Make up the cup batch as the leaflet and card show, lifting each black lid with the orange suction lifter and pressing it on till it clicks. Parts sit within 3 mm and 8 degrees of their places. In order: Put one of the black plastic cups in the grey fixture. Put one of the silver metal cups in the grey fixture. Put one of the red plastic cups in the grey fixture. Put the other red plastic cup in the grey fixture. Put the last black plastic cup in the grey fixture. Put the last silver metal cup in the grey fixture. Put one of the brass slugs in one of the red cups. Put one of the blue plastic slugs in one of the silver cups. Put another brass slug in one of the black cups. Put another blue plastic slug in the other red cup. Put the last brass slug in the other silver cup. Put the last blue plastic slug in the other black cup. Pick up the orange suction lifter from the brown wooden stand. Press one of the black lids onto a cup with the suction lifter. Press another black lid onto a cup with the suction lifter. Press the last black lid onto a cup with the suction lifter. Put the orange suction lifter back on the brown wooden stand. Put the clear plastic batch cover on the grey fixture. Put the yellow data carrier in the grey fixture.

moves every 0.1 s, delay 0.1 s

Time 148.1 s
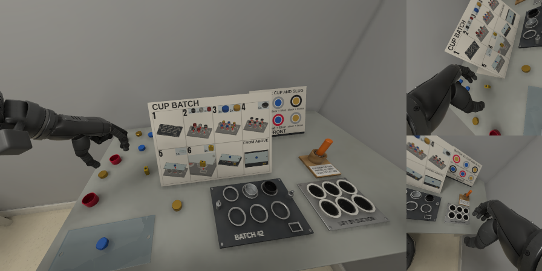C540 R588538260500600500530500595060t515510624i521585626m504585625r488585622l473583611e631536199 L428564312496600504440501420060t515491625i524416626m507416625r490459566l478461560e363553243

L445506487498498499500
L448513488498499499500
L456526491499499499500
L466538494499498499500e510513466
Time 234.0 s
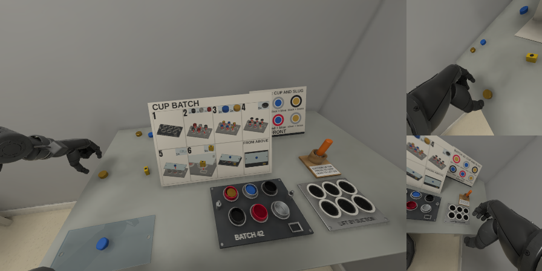C540 R588538260500600500530500595060t515510624i521585626m504585625r488585622l473583611e631536198 L394596330500600500491500400034t515487625i515419626m506457574r490460566l478461560e365571236

L501511501
L501505501
hold
hold
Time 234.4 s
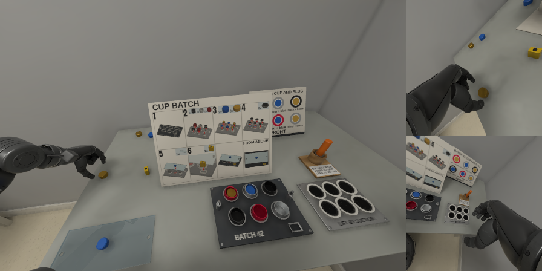C540 R588538261500600500530500595060t515510624i521585626m504585625r488585622l473583611e631536198 L394601331500600500493500400034t515487625i515419626m506457574r490460566l478461560e365571235

hold
hold
hold
L502500501
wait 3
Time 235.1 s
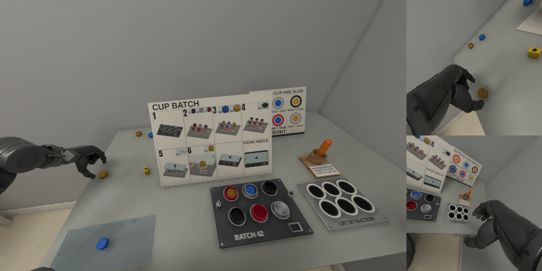C540 R588538261500600500530500595060t515510624i521585626m504585625r488585622l473583611e631536198 L394601331500600500493500400034t515487625i515419626m506457574r490460566l478461560e365571235

L501506500t500495500i500505500
L501512499500500501500
L501516499t499495500i500506500
L501515500t499496500i500507500
L501512500t500496500i500507500
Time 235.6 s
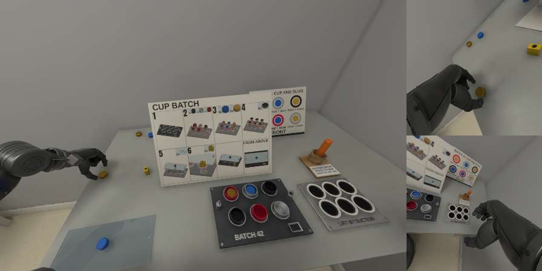C540 R588538261500600500530500595060t515510624i521585626m504585625r488585622l473583611e631536198 L395606330500600500493500400026t515482625i515425626m506457574r490460566l478461560e365571234

L500507500t500496500i500507500
L500503500t500495500i500507500
L500501501t500495500i500507500
Lt500495500i500508500
